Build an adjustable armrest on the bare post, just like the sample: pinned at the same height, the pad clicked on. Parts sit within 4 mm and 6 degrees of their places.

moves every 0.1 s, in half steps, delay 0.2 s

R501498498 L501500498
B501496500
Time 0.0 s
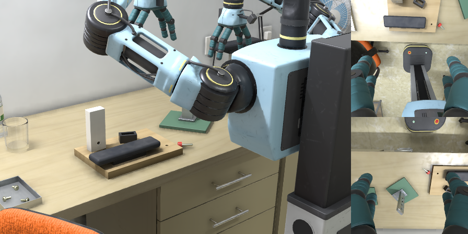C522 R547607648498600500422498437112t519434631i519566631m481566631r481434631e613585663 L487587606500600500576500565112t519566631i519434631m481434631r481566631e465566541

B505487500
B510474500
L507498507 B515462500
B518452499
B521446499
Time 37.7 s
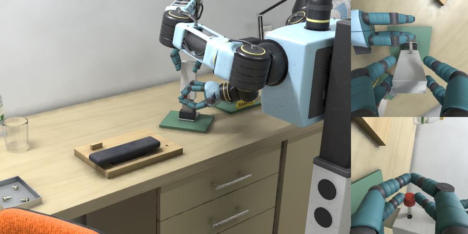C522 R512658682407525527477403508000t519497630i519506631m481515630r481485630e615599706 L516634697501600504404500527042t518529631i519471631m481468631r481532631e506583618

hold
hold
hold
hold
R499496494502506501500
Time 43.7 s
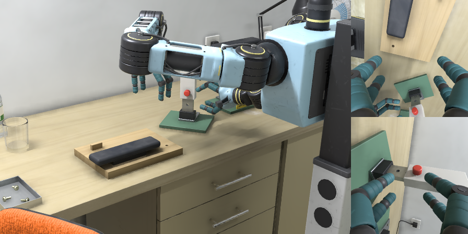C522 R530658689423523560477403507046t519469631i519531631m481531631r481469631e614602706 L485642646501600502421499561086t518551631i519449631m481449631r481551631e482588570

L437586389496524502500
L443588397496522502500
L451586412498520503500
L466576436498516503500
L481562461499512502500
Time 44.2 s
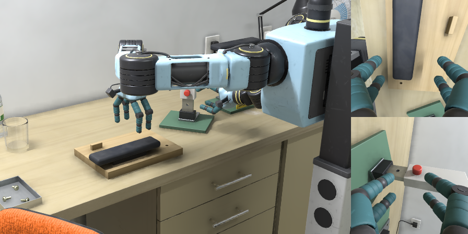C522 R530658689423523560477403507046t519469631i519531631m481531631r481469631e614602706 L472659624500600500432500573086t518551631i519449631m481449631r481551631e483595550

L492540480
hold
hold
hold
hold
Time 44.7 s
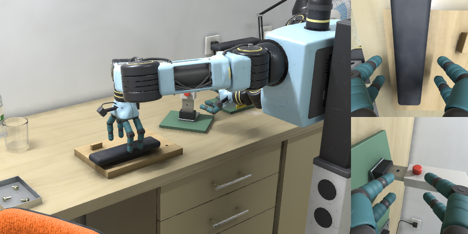C522 R530658689423523560477403507046t519469631i519531631m481531631r481469631e614602706 L468669617500600500437500578086t518551631i519449631m481449631r481551631e485597544

hold
hold
L503498502
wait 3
L504512501
L504526501
L504536501
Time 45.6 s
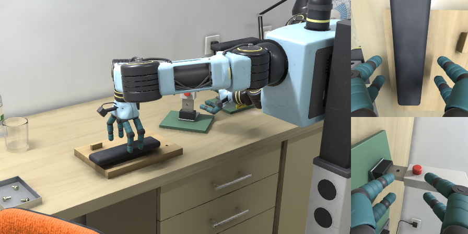C522 R530658689423523560477403507046t519469631i519531631m481531631r481469631e614602706 L468669617500600500437500578086t518551631i519449631m481449631r481551631e485598544

L503536499
L503524499
L503514499
hold
hold
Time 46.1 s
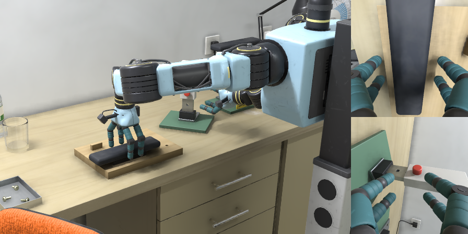C522 R530658689423523560477403507046t519469631i519531631m481531631r481469631e614602706 L468675618500600500437500578086t518551631i519449631m481449631r481551631e485599546

hold
hold
Lt500489500i500511500m500511500r500489500
hold
Lt500489500i500511500m500511500r500489500
Lt500489500i500511500m500511500r500489500
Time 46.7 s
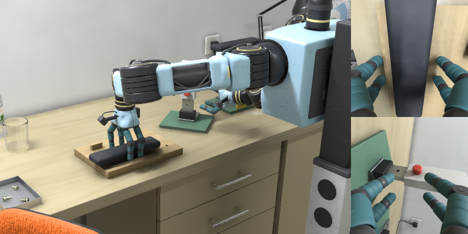C522 R530658689423523560477403507046t519469631i519531631m481531631r481469631e614602706 L468676618500600500437500578077t518546632i519453631m481454631r481547631e484599546

Lt500489500i500511500m500511500r500489500
Lt500497499i500506499m500506499r500494499
Lt500489497i500518496m500519496r500482496
Lt500479494i500533490m500534490r500468490
Lt500473492i500540485m500540485r500460485
Lt500475493i500539486r500462486
L504488501t500476494i500537487m500538487r500464488
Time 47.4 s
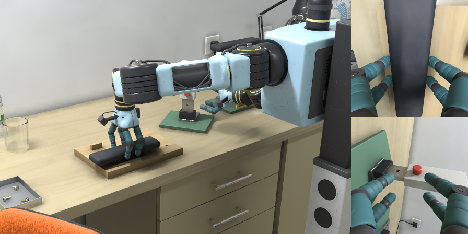C522 R530658689423523560477403507046t519469631i519531631m481531631r481469631e614602706 L468676618500600500437500578052t518534630i519466631m481466631r481534631e484599546

L503472502499502502500t500478495i500536488m500536488r500465489
L512444515501508503500i500535488r500466489
L524416533501514503500t500479495i500535489m500535489r500467490e493478514
L540396555502522501500i500534489e488474533
L554388577502528501500r500468490e486468558
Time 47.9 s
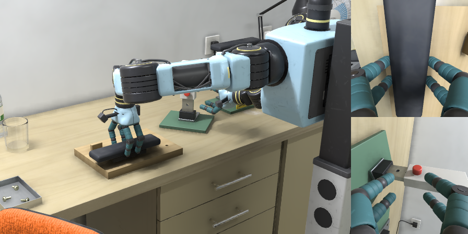C522 R529658689423523560477403507046t519469631i519531631m481531631r481469631e614602706 L469673618499600500438500578052t518533630i519466631m481466631r481533631e485598546

L563390593501534503500
L568396603501536503500
L571402610501536503500
L575406615503536502500
L578410617503538502500
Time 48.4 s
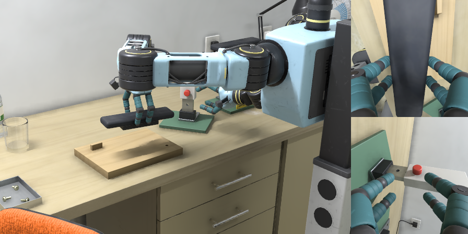C522 R530658689423523560477403507046t519469631i519531631m481531631r481469631e614602706 L478652633497600501454498589052t518533630i519466631m481466631r481533631e482593556

L582416619503538502500
L582422622503538502500e525458625
L582426622505538503500
L581430624505540503500
L580432625505540503500
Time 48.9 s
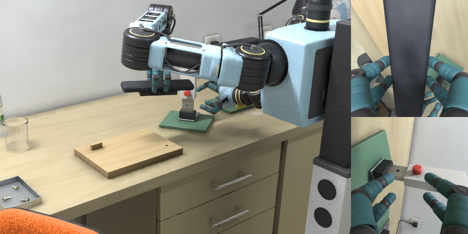C522 R530658689423523560477403507046t519469631i519531631m481531631r481469631e614602706 L493635657497600503478497597052t518533630i519466631m481466631r481533631e483586580

L579438630506540502500
L581444631506542502500
L576456625506540502500
L567470612508538503500
L551490589506530502500
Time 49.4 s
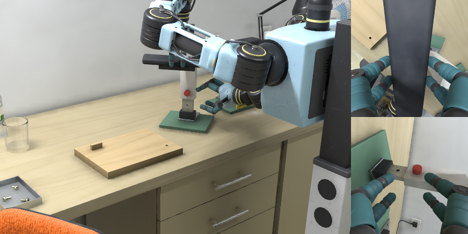C522 R530658689423523560477403507046t519469631i519531631m481531631r481469631e614602706 L508622682497600506506495600052t518533630i519466631m481466631r481533631e495579605

L531508562506522502500
L513516535
L502514516
hold
L498502499502502501500
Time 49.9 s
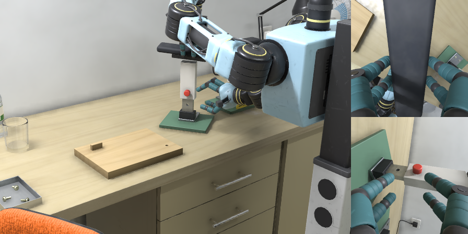C522 R530658690423523560477403507046t519469631i519531631m481531631r481469631e614602706 L518620700498600509526492596052t518533630i519466631m481466631r481534631e510579620

hold
hold
hold
hold
hold
L501498496
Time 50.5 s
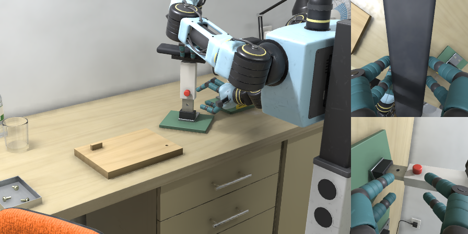C522 R530658689423523560477403507046t519469631i519531631m481531631r481469631e614602706 L518621701497600510527492596052t518533630i519466631m481466631r481533631e510579621

L499498494
hold
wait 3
L502502497501500498500
L502510494502500497500
L502516494502502494500
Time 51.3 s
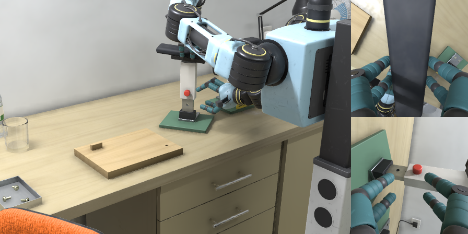C522 R530658689423523560477403507046t519469631i519531631m481531631r481469631e614602706 L518621701497600510527492596052t518533630i519466631m481466631r481533631e510579620

L501516496
L501512498
L498506503
L497504508
L495502511
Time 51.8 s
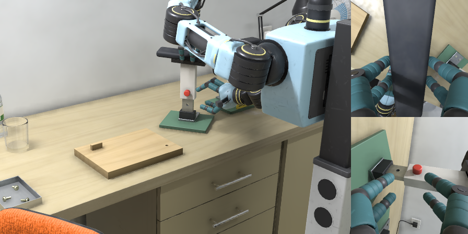C522 R530658689423523560477403507046t519469631i519531631m481531631r481469631e614602706 L518624700500599510527490596052t518533630i519466631m481466631r481533631e508581620

L495502511
L496502509496500499500t500480496m500534489
L498500503491500499500
L500500500489500498500
L501502498489500498500
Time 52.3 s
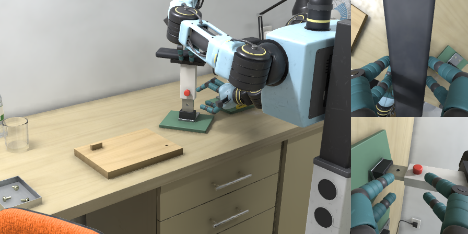C522 R530658689423523560477403507046t519469631i519531631m481531631r481469631e614602706 L517625702500600509527491596052t518533630i519465631m481466631r481533631e511581622

L503504495491500499500
L504504493493500500500
hold
L503500495
hold
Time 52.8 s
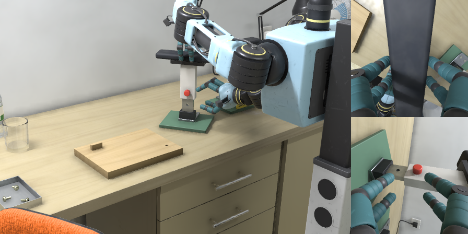C522 R530659690423523560477403507046t519469631i519531631m481531631r481469631e614602706 L517626702502600502527498596052t518533630i519466631m481466631r481534631e516582625

hold
hold
L501502496
L501506496
L501508496
L502508497
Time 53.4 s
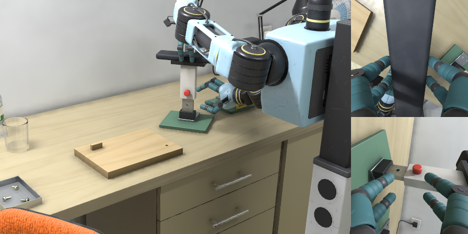C522 R530658689423523560477403507046t519469631i519531631m481531631r481469631e614602706 L517626702502600501527499596052t518533630i519466631m481466631r481534631e516582625

hold
L501508498
hold
hold
L501506498t500490499i500517497m500518497r500483497
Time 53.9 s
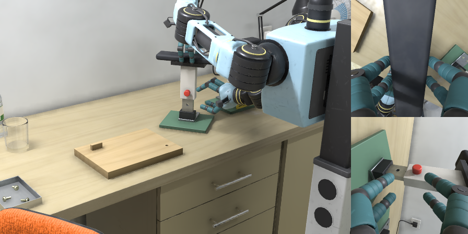C522 R530658689423523560477403507046t519469631i519531631m481531631r481469631e614602706 L517627701501600501527499596052t518533630i519466631m481466631r481534631e516582625

R502500497 L501500498t500499500i500499500m500499500r500499500
R513498484 L499488497t500502500i500498500m500498500r500502500
R527498467 L502474494t500504500i500496500m500496500r500504500
R543496447 L513450480t500511500i500491500m500491500r500510500
R555496436e506540494 L530430462t500518500i500484500m500484500r500518500
R552496436e517554497 L548430443t500513500i500487500m500487500r500514500
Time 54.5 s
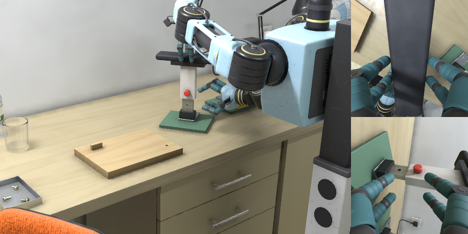C522 R532658687423523560477403507046t519469631i519531631m481531631r481469631e614603706 L517625702502600501527499596059t518537631i519462631m481462631r481537631e516582625

R543498447e519556496 L557440432i500493500m500492500r500508500
R527498467e517542497 L552456436t500501500i500498500m500498500
Re508520498 L543468447
L526480464
R502500497
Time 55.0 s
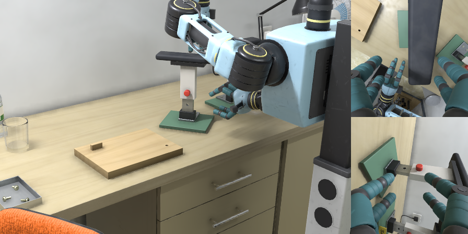C522 R541658676423523560477403507046t519469631i519531631m481531631r481469631e617611705 L526613691501600502527498596086t518551631i519449631m481449631r481551631e509576619

hold
hold
L502500497
hold
hold
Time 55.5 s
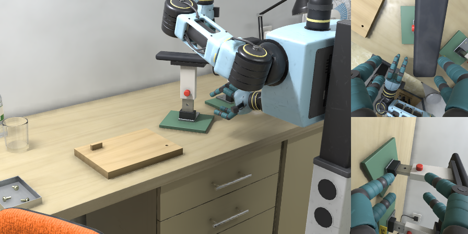C522 R541658676423523560477403507046t519469631i519531631m481531631r481469631e617612705 L528611688502600501527498596086t518552631i519449631m481449631r481551631e507574616

hold
hold
hold
hold
hold
